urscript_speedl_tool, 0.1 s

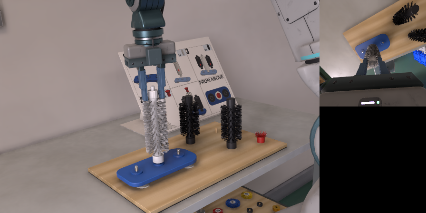R -32 222 822, 0 100 1, 96 0 29, 30. Camera 434, -2 29 96, 100 7 0

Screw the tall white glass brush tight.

speedl(in_tool([0.000, 0.000, 0.000, 0.00, 0.00, 0.00]), a=5)
rq_move(198)
